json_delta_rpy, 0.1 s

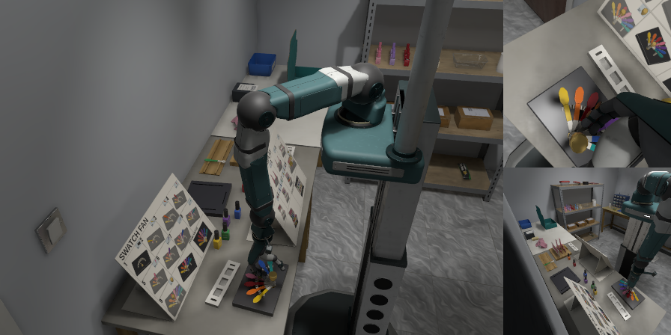R 269 237 98, -60 -4 -80, 80 5 -60, 61, tips 15 9 124, 24 85 126, 6 85 125. Base. Camera 105 1110 1193, 20 -77 -60, -97 -23 -3

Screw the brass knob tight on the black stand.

{"arm": {"position": {"x": -0.1, "y": 0.7, "z": 19.7}}}
